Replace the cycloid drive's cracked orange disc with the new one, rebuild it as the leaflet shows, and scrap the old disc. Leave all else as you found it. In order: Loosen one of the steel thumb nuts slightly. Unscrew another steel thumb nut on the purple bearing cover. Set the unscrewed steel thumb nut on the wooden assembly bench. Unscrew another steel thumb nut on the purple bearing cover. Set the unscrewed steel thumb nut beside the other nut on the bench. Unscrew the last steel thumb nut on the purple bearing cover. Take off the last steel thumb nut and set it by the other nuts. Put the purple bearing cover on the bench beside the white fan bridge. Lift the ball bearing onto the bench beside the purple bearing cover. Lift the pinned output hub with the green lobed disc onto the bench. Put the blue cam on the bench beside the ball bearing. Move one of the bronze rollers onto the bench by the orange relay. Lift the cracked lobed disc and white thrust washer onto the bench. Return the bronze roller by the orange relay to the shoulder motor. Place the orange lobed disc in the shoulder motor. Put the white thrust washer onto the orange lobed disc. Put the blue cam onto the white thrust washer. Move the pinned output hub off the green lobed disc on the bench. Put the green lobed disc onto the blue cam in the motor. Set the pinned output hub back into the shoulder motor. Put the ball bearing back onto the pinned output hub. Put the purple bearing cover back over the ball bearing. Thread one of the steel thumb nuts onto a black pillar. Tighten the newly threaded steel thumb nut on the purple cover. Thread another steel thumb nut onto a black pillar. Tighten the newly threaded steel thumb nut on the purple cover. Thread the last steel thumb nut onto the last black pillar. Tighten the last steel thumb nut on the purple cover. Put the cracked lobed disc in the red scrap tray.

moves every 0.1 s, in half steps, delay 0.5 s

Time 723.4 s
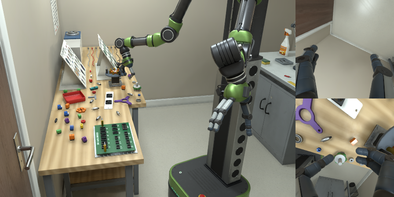C526 R464685724495600508438490578049t500467630i512532632m488532632e535605707 L564618443485588455588533535126t500575645i512426647m488426647e591587538

R468450549494522499500
R461448559496512498500
R457448564496506498500
R455446568
R455446568497502499500
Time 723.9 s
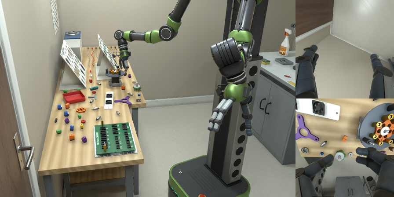C526 R459675731498600506469494595049t500467630i512532632m488532632e533603711 L564618443485588455588533535126t500575645i512426647m488426647e591587538

R458450563497502499500
R461456556496502501500
R469464546
R476470539
R482478527500500500500
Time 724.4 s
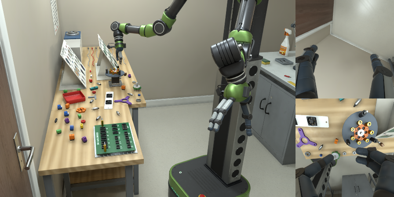C526 R450663744500600503479497598049t500467630i512532632m488532632e523596720 L564618443485588455588533535126t500575645i512426647m488426647e591587538

R486484519
hold
hold
hold
R503498501
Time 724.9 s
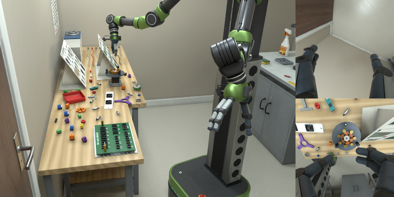C526 R442654756500600500481500598049t500467630i512532632m488532632e512585730 L564617443485588454588533535126t500575645i512426647m488426647e591587538

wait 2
R503508501e496504501 L503508501e499506498
R503522501e496520501 L503522501e499522498
R502540499e496536501 L503540501e499538498
R502554499e496544501 L503556501e498548501
R502558499e494544502 L502560499e498550501
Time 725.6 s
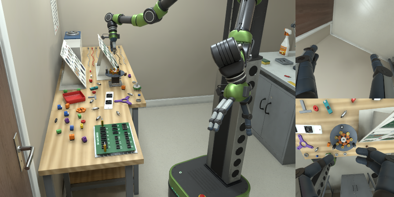C526 R440653758500600500481500598049t500467630i512532632m488532632e509582732 L564617443485588455588533535126t500575645i512426647m488426647e591587538

R503554501e497544502 L501556502e498548501
R503546501e497544502 L503546501e497546499
R503544501e498544501 L504544502e499546498
R503544501e498546501 L503544501e499546498
R503544501e498546501 L503546501e499548498
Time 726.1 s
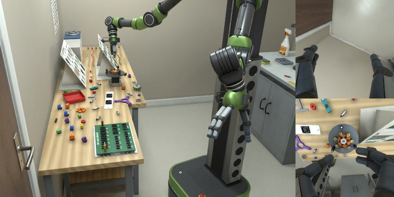C526 R440661758501600500481500598049t500467630i512532632m488532632e509587732 L564625443485588455588533535126t500575645i512426647m488426647e591593538

R503538501e500548500 L503540501e498546497
R502526499e500542500 L503528501e497538495
hold
hold
L503498501
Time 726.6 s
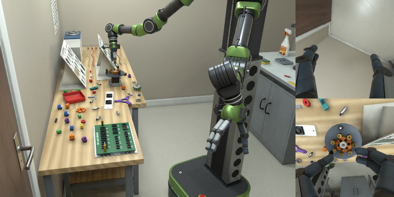C526 R440672758500600500481500598049t500467630i512532632m488532632e509597732 L564637443485588454588533535126t500575645i512426647m488426647e591604539

hold
hold
R503500501
hold
hold
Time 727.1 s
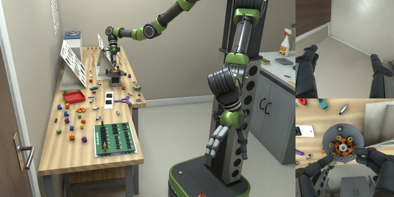C526 R439676758500600500481500598049t500467630i512532632m488532632e509605732 L564641443485588454588533535126t500575645i512426647m488426647e591611538

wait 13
R503500501
R503504501
R503508501
R502512499
R502516499
R502518499
R503518501
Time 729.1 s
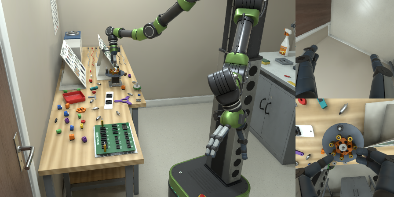C526 R440676758500600500481500598049t500467630i512532632m488532632e509605732 L564641443485588455588533535126t500575645i512426647m488426647e591611538

R503518501
R503516501
R503512501
R503508501
R503506501
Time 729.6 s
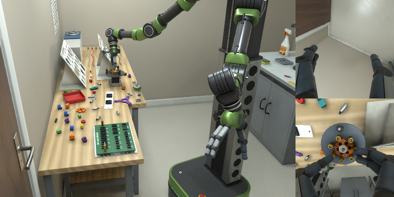C526 R440680758501600500481500598049t500467630i512532632m488532632e508604732 L564641443485588455588533535126t500575645i512426647m488426647e591611538

hold
hold
hold
hold
hold
